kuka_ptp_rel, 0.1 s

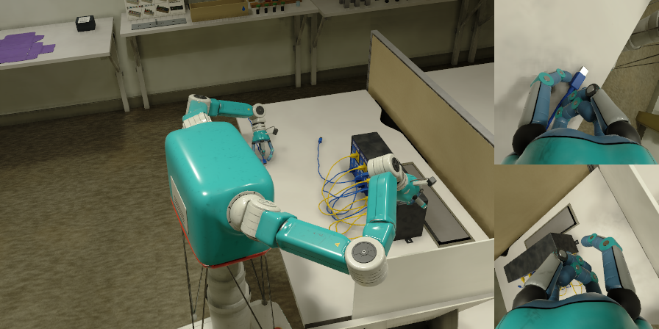R joints 65 78 -39 118 -112 82 54, 531 -334 1023, 64 0 -77, -77 0 -64, 0, tips 0 18 96, 18 0 123, 0 -16 67, -18 0 123. L joints 20 76 -35 77 -59 81 -112, 356 470 727, -13 -63 -77, -16 -75 64, 0, tips 0 -18 95, 19 0 123, 0 16 67, -18 0 123. Torso joints 358. Base. Camera -305 -1257 2014, 26 77 -58, 93 -36 -7

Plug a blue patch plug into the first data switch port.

; hold
